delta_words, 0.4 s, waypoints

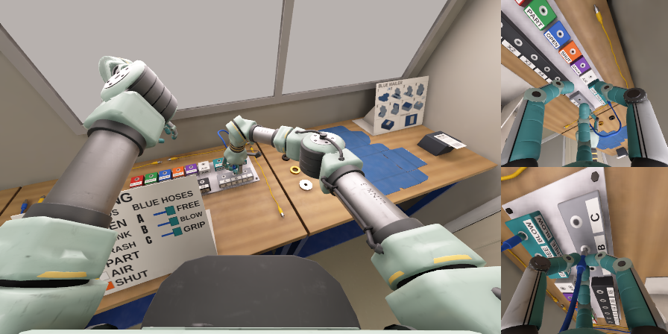R -75 551 515, -16 98 15, -46 6 -88, 7, tips 0 -15 143, 9 4 142, -9 5 143. L -328 390 545, 16 98 13, -27 -8 96, 37, tips 0 27 147, 23 -13 146, -23 -14 147. Base. Head 0 46. Camera 625, 0 72 69, 100 0 0

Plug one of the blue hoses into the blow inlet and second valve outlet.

R down 21 near 1 tipaway 0 open 10t500527481i479481479m520481482 L right 1 tipaway 0 open 1i500500500m500500500 B500500500
